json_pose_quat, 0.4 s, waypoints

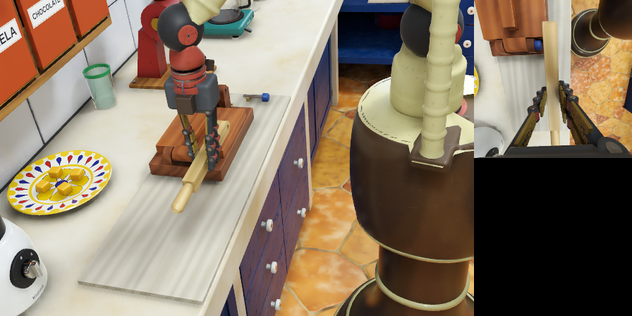R 371 422 148, 1 -1 -100, -98 -21 0, 25. Camera -206 1177 800, 45 -68 -58, -87 -48 -11
{"arm": {"position": [0.371, 0.422, 0.148], "rotation": [0.001, 0.777, -0.629, 0.004], "gripper": 0.025}}

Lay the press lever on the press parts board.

{"arm": {"position": [0.335, 0.474, 0.089], "rotation": [-0.002, 0.777, -0.629, 0.001], "gripper": 0.000}}
